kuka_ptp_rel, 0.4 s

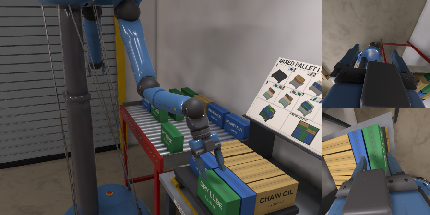R joints 94 27 71 7 -75 12, 71 -821 160, 10 -40 -91, -95 24 -21, 61. L joints 69 21 89 0 -109 1, 251 658 184, 0 0 -100, 94 -34 0, 94. Torso joints 819. Base. Camera -542 -1395 687, 53 77 -34, 83 -56 1

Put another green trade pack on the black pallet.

R: PTP_REL {A1 -5.76, A2 -8.11, A3 13.61, A4 -3.68, A5 -7.10, A6 9.03}
R: GRIP(77.9)
L: PTP_REL {A1 0.02, A2 -0.08, A3 0.19, A4 0.01, A5 -0.08, A6 -0.02}
